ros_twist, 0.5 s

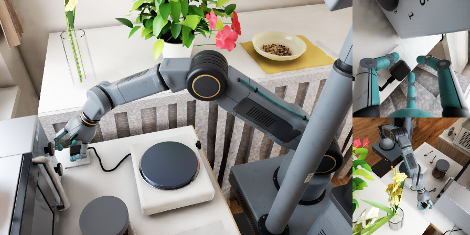R 334 721 53, 7 60 -80, 85 38 36, 47, tips 0 -37 146, 19 11 145, -30 17 146. Camera -365 535 767, 71 -19 -67, -26 -97 0

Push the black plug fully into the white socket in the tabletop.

twist: {linear: {x: -0.001, y: -0.007, z: 0.029}, angular: {x: 0.06, y: 0.05, z: -0.05}}
gripper: {position: 0.038}
thumb: {thumb_x: 0.000, thumb_y: 0.019, thumb_z: 0.000}
index: {index_x: -0.009, index_y: -0.005, index_z: 0.000}
middle: {middle_x: 0.014, middle_y: -0.008, middle_z: 0.001}
